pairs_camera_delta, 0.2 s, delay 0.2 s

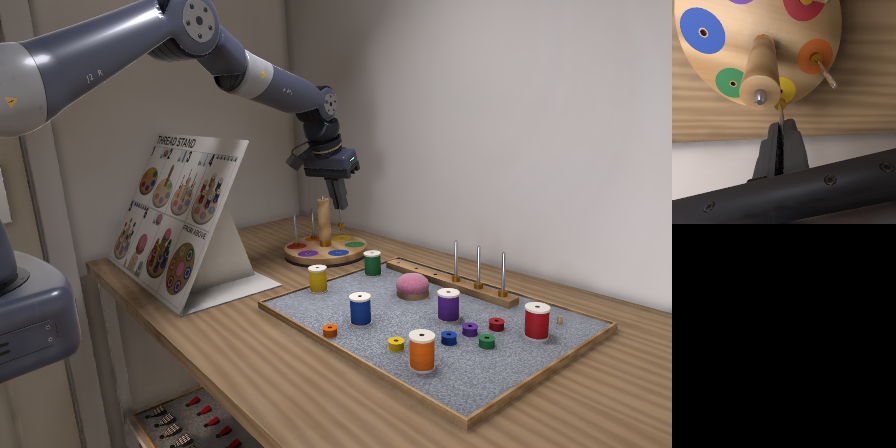R 10 -46 1118, 22 85 48, -82 -10 56, 4. Base. Camera 333, -5 -97 -25

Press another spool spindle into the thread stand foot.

position x=-1 y=+10 z=+5 rotation rx=+0.2 ry=-0.3 rz=+0.0 grip=-4 | base forward=+0 left=+0 turn_left=+0.0
